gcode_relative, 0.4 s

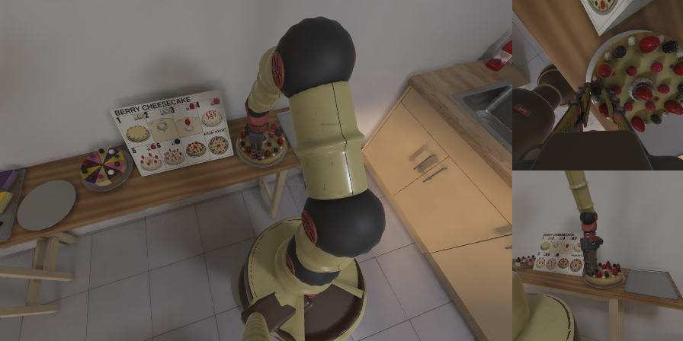R 496 -115 75, 0 0 -100, 74 -67 0, 28. Base. Camera 35 157 865, 43 -24 -87, -49 -87 0

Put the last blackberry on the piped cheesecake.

G91 G1 X0.8 Y-6.5 Z55.2 A0.5 B0.0 C-1.0 S68.3
